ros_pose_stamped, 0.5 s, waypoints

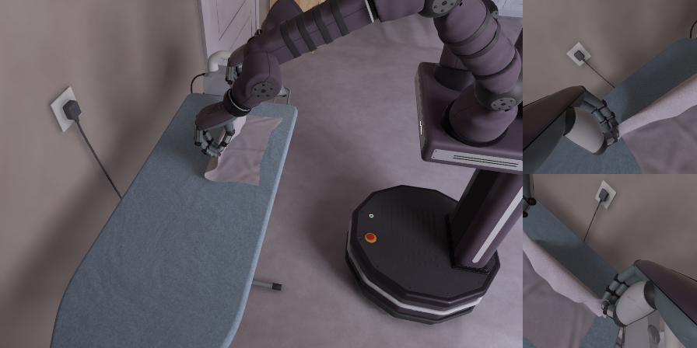R 710 171 983, 2 0 -100, 99 14 2, 0, tips 15 42 138, 20 54 141, 4 49 140, -12 45 136, -27 47 121. L 710 424 982, 3 0 -100, -100 -1 -3, 0, tips 15 -39 138, 21 -51 140, 4 -48 140, -12 -44 136, -27 -47 121. Camera 437 1115 1622, 16 -69 -71, -97 -22 -1
right_pose: {position: {x: 0.7101, y: 0.1710, z: 0.9831}, orientation: {x: 0.657, y: 0.754, z: 0.009, w: 0.007}}
right_gripper: {position: 0.0000}
right_thumb: {thumb_x: 0.0152, thumb_y: 0.0423, thumb_z: 0.1377}
right_index: {index_x: 0.0198, index_y: 0.0538, index_z: 0.1414}
right_middle: {middle_x: 0.0038, middle_y: 0.0493, middle_z: 0.1397}
right_ring: {ring_x: -0.0123, ring_y: 0.0447, ring_z: 0.1356}
right_little: {little_x: -0.0274, little_y: 0.0473, little_z: 0.1207}
left_pose: {position: {x: 0.7100, y: 0.4236, z: 0.9816}, orientation: {x: -0.709, y: 0.705, z: -0.008, w: 0.010}}
left_gripper: {position: 0.0000}
left_thumb: {thumb_x: 0.0155, thumb_y: -0.0389, thumb_z: 0.1380}
left_index: {index_x: 0.0213, index_y: -0.0510, index_z: 0.1404}
left_middle: {middle_x: 0.0042, middle_y: -0.0480, middle_z: 0.1395}
left_ring: {ring_x: -0.0122, ring_y: -0.0439, ring_z: 0.1358}
left_little: {little_x: -0.0270, little_y: -0.0471, little_z: 0.1208}

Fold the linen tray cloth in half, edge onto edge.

right_pose: {position: {x: 0.6726, y: 0.1645, z: 0.9696}, orientation: {x: 0.661, y: 0.750, z: -0.025, w: -0.020}}
right_thumb: {thumb_x: 0.0185, thumb_y: 0.0687, thumb_z: 0.1251}
right_index: {index_x: 0.0187, index_y: 0.0322, index_z: 0.1314}
right_middle: {middle_x: 0.0046, middle_y: 0.0412, middle_z: 0.1356}
right_ring: {ring_x: -0.0123, ring_y: 0.0446, ring_z: 0.1356}
right_little: {little_x: -0.0274, little_y: 0.0472, little_z: 0.1207}
left_pose: {position: {x: 0.6750, y: 0.4189, z: 0.9676}, orientation: {x: -0.706, y: 0.708, z: 0.023, w: -0.021}}
left_thumb: {thumb_x: 0.0188, thumb_y: -0.0667, thumb_z: 0.1245}
left_index: {index_x: 0.0185, index_y: -0.0322, index_z: 0.1317}
left_middle: {middle_x: 0.0047, middle_y: -0.0400, middle_z: 0.1353}
left_ring: {ring_x: -0.0122, ring_y: -0.0438, ring_z: 0.1358}
